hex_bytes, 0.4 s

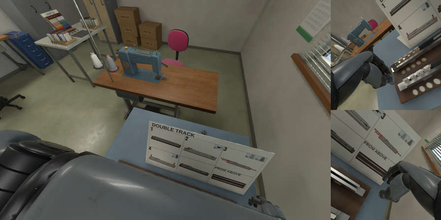R 368 616 -73, 0 100 0, 30 0 95, 29, tips 17 24 123, 26 69 125, 6 69 124, -13 40 67. L -290 635 47, 1 100 6, -26 6 -96, 0, tips 17 -37 123, 24 -53 124, 6 -52 124, -13 -42 57. Base. Camera 745, 0 81 59, 100 0 0

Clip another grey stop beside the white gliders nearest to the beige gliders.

800800800800800800B3080080080080080080080080080080080080080D8DA9617DE8117CAFFF80481C8158007F38088007E980C7FE7F07F0800800800
